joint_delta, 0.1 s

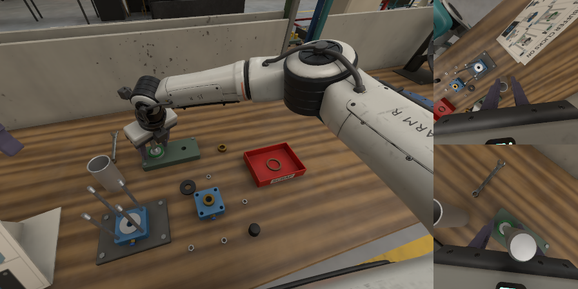R joints 94 -3 -108 66 -92 57 37, 565 107 48, 29 21 -93, 58 -82 0, 66. L joints 111 58 -83 103 107 -111 -153, 415 296 274, 0 0 -100, 38 93 0, 30. Torso joints 367. Base. Camera 147 -16 495, 66 -14 -74, -20 -98 0

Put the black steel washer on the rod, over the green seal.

R503501501505500502503500 B500500500
